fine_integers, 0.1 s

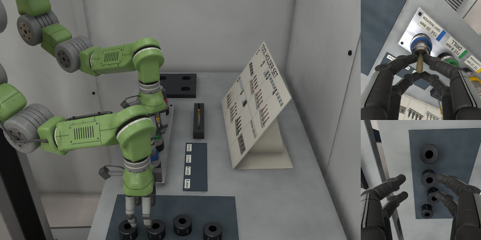R 431 -357 117, 0 0 -100, 6 100 0, 52, tips 18 -34 147, 18 34 147, -18 34 147, -18 -34 147. L 444 -72 149, 0 0 -100, -52 86 0, 6, tips 18 10 146, 18 -12 146, -18 -5 146, -18 8 146. Base. Camera 532 -1003 812, 0 83 -55, 100 -1 -3
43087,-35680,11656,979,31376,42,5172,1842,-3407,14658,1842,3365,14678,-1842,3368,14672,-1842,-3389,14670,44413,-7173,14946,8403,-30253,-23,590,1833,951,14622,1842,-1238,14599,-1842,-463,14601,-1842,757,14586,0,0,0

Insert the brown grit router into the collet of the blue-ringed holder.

43078,-35692,11649,980,31377,29,5179,1843,-3413,14656,1842,3388,14678,-1842,3393,14672,-1842,-3485,14670,44368,-7156,14887,8401,-30257,3,742,1833,1077,14599,1842,-1390,14599,-1842,-614,14601,-1842,910,14585,8,-8,-1
